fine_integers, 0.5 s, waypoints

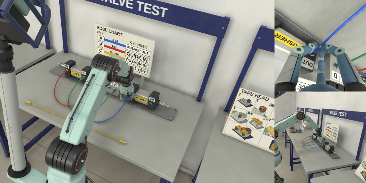R 644 95 71, 28 3 -96, -17 98 -2, 7, tips 0 -15 149, 6 7 146, -7 8 146. Base. Camera -432 -418 1032, 74 31 -60, 46 -88 11
64422,9459,7139,-2551,28458,27,746,0,-1543,14861,584,726,14577,-671,800,14648,0,0,0

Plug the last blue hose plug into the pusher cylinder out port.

64930,9557,7127,-2556,28456,29,610,0,1082,13307,-287,-1076,13617,269,-1106,13646,1,9,0
